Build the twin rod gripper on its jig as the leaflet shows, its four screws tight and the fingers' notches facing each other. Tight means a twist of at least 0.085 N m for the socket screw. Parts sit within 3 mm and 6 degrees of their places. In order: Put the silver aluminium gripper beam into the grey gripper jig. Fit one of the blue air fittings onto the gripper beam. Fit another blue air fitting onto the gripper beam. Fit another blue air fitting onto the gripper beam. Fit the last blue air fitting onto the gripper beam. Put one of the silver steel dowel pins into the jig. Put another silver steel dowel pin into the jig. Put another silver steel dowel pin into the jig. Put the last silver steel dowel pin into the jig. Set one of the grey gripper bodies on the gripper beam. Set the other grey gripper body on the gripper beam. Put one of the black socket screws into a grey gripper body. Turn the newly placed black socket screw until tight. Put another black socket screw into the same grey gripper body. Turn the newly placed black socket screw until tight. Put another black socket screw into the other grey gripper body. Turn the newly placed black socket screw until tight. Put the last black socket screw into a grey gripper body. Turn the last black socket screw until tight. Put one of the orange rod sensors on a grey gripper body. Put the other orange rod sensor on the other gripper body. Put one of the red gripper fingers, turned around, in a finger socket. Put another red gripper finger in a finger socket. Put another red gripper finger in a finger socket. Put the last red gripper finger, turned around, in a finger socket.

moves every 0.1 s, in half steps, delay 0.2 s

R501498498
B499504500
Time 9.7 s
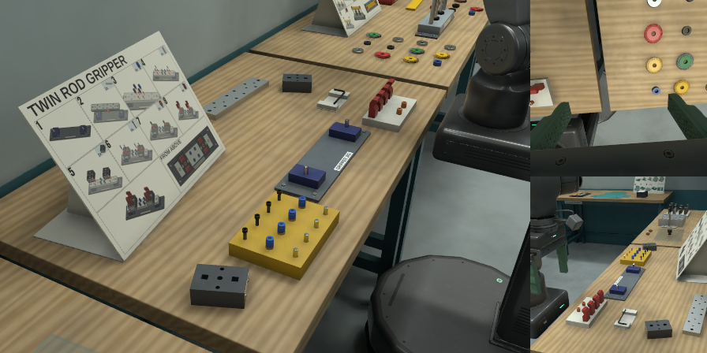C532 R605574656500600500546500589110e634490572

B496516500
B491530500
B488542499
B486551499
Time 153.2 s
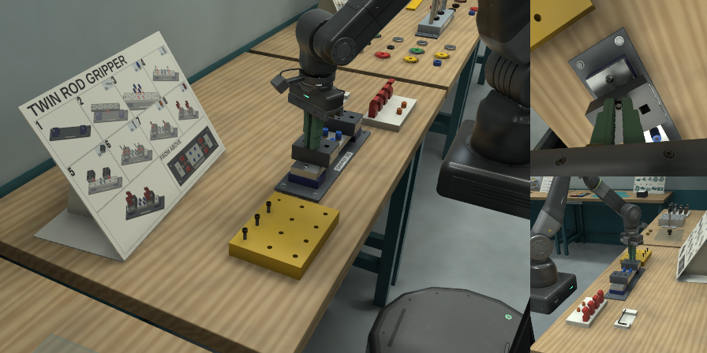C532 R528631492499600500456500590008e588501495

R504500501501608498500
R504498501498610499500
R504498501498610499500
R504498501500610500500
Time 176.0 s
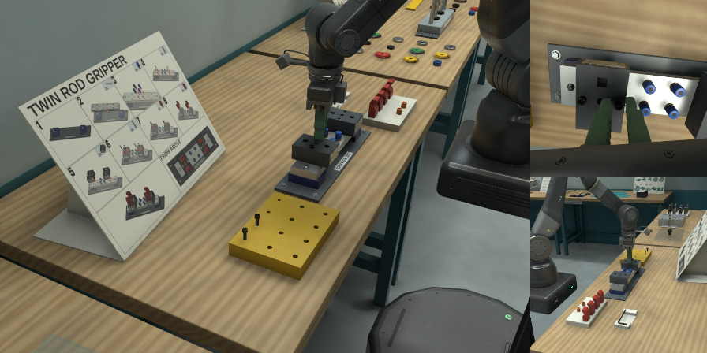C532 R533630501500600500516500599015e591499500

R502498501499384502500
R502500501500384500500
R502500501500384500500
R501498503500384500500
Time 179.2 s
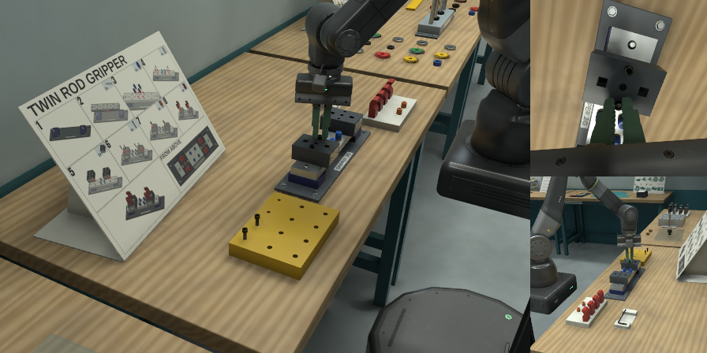C532 R533630501500600500406500534008e591499499

R502500501498616499500
R504500501498616499500
R504500501500616500500
R504500501500616500500
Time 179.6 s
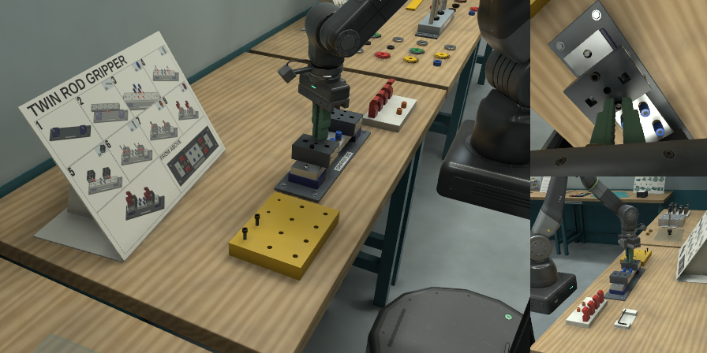C532 R533630501500600500468500595008e591499500

R504500501500616500500
R504500501500616500500
R502500501498616499500
R502500501498616499500
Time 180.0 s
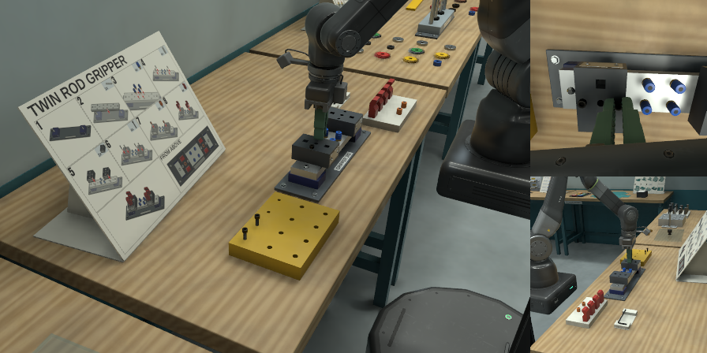C532 R533630501500600500554500584008e591499499

R502500501500616500500
R502500501500616500500
R502500501500616500500
R502500501500616500500
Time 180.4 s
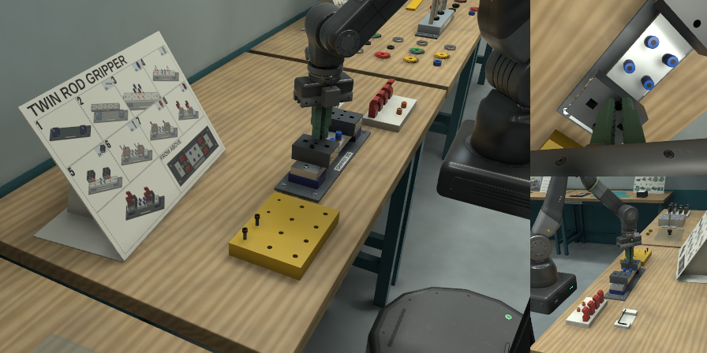C532 R533630501500600500599500511008e591499499

R502500501500616500500
R502500501500618500500
R502500501500608500500
R502500501500566500500
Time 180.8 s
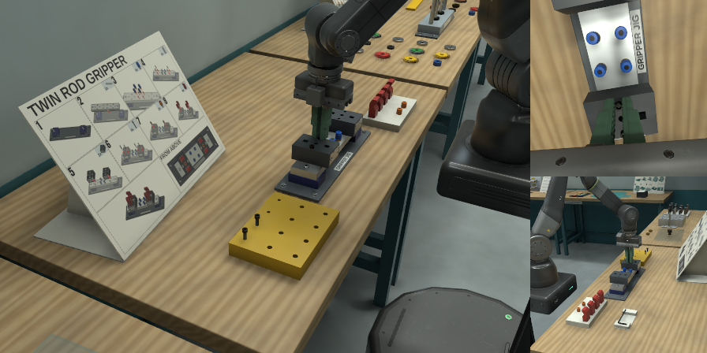C532 R533630501500600500571500429008e591499499

R502500501500522500500
hold
hold
R502500501500500500510
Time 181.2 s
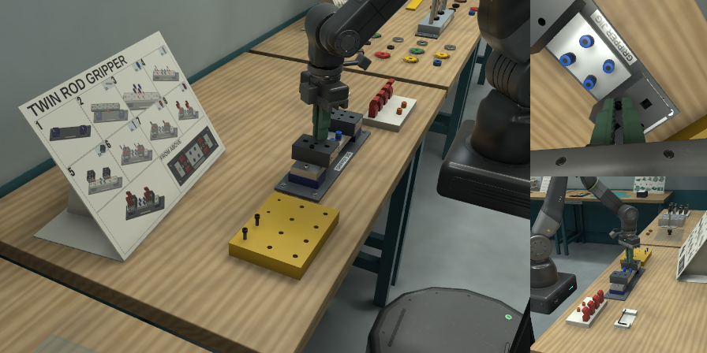C532 R533630501500600500547500412008e590499499

R502500501500500500507
hold
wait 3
R502498501499474502500
R502498501499426502500
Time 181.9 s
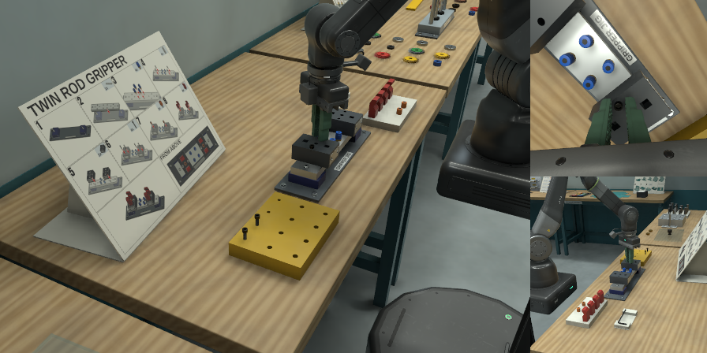C532 R533630501500600500547500412015e590499499

R501498503500394500500
R501500503500386500500
R502500501500384500500
R502498501500384500500
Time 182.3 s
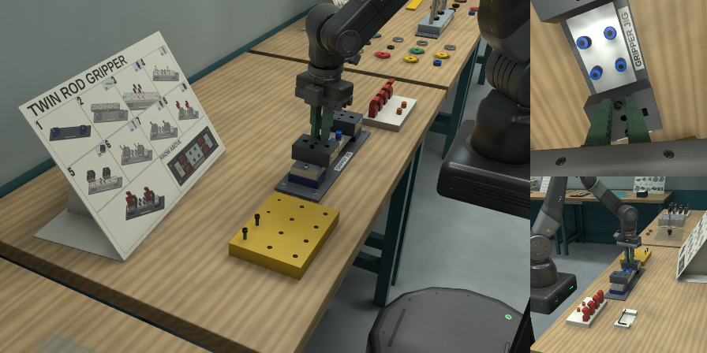C532 R533630501500600500588500453015e590499500

R502498501500384500500
R502498501500384500500
R502500501500384500500
R502500501500384500500
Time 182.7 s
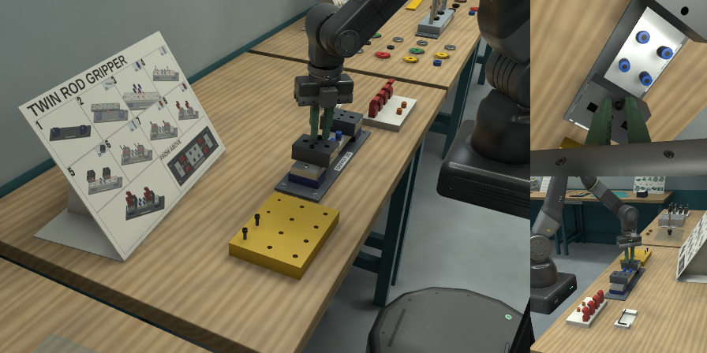C532 R533630501500600500592500539015e591499499

R501498503500384500500
R501498503500384500500
R502500501500384500500
R502500501500384500500
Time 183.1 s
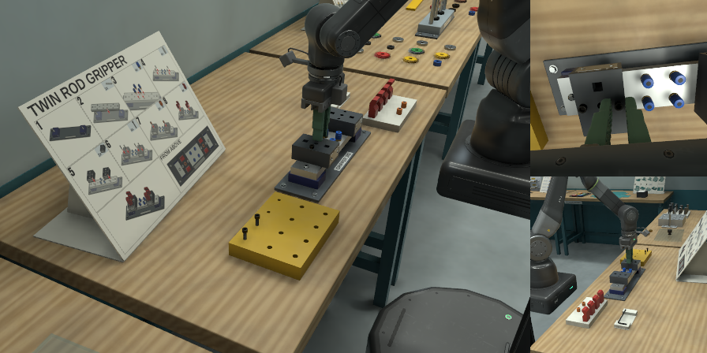C532 R533630501500600500527500596015e590499500

R502498501500384500500
R502498501499384502500
R502498501499384502500
R504500501500384500500
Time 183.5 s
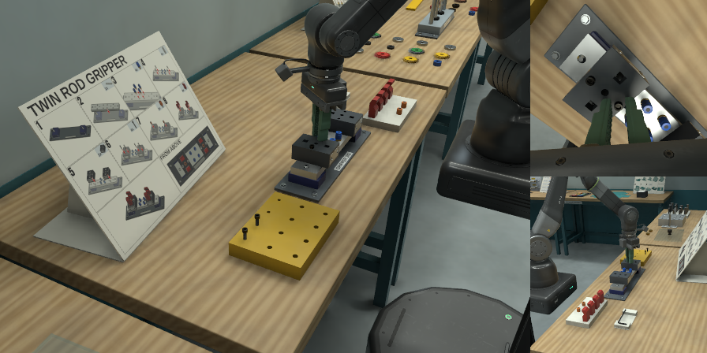C532 R533630501500600500442500581015e591499500

R502500501500384500500
R501498503500384500500
R501498503502384501500
R502498501499382502500
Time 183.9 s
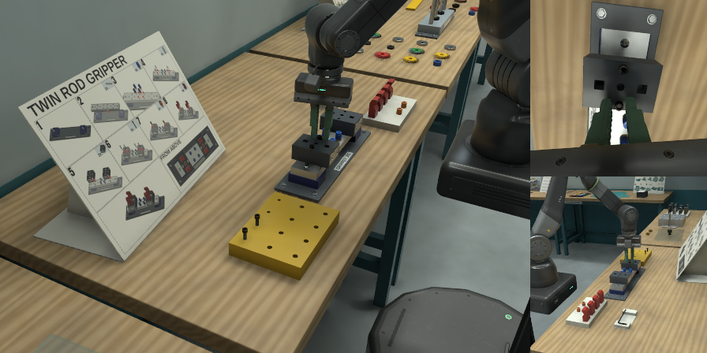C532 R533630501500600499400500506015e590499500

R502500501499382502500
R502500501500384500500
R502498501500384500500
R502498501500384500500
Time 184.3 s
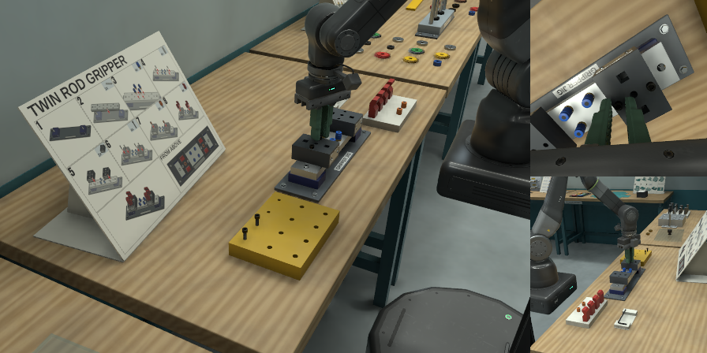C532 R533630501500600500434500425015e590499499

R504500501500410500500
R502500501499458502500
hold
R502498501500500500500
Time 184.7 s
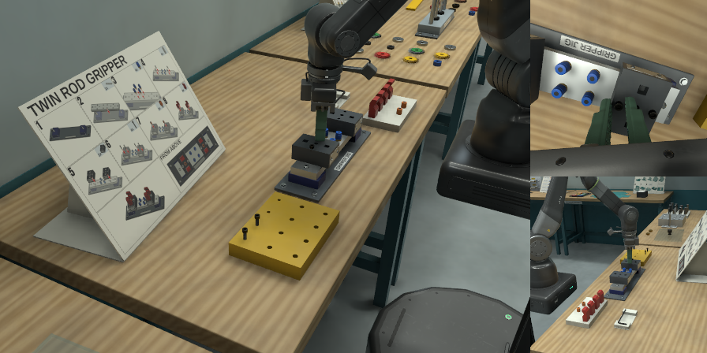C532 R533630501500600500497500400015e590499499

hold
hold
R501498503500500500485
hold
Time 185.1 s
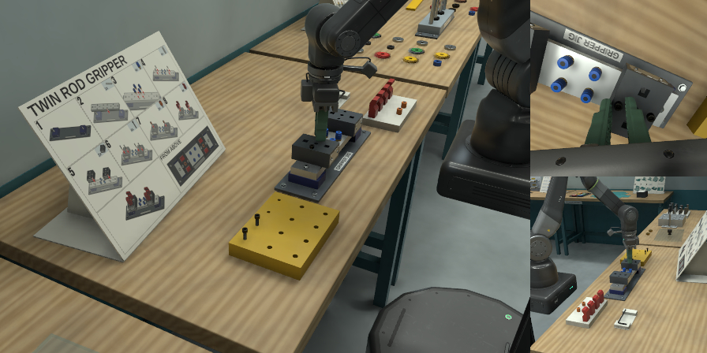C532 R533630501500600500502500400015e590499499

hold
hold
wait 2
R502500501500528500500
R502500501500576500500
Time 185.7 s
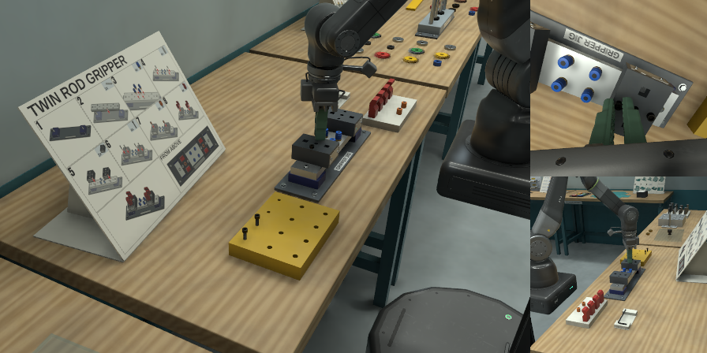C532 R533630501500600500502500400009e590499499

R502500501500606500500
R502500501500614500500
R502500501500616500500
R502500501500616500500
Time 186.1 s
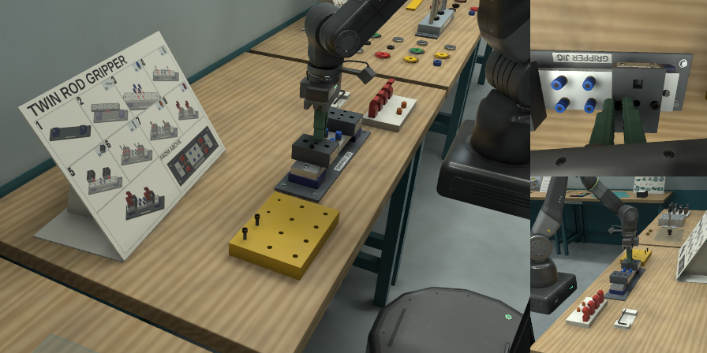C532 R533630501500600500454500411009e590499500

R502500501500616500500
R502500501500616500500
R502500501500616500500
R502500501500616500500
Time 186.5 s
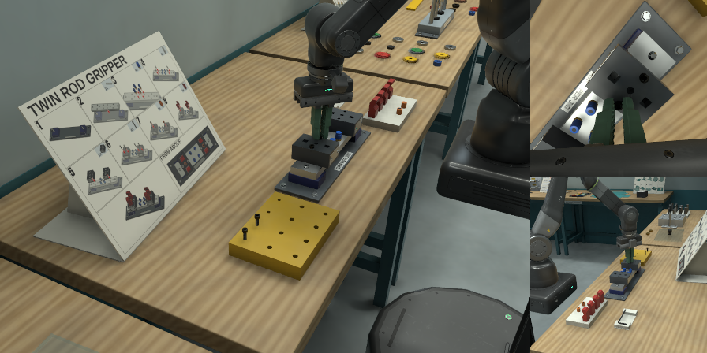C532 R533630501500600500402500480009e590499500

R502500501500616500500
R502500501500616500500
R502500501500616500500
R502500501500616500500
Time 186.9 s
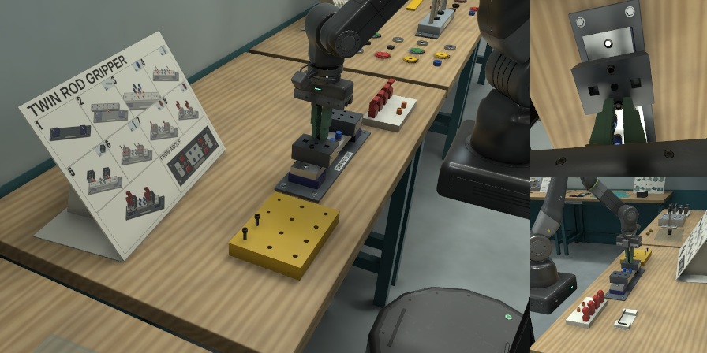C532 R533630501500600500423500563009e590499499

R502500501500616500500
R502500501500616500500
R502500501499616502500
R502500501499616502500
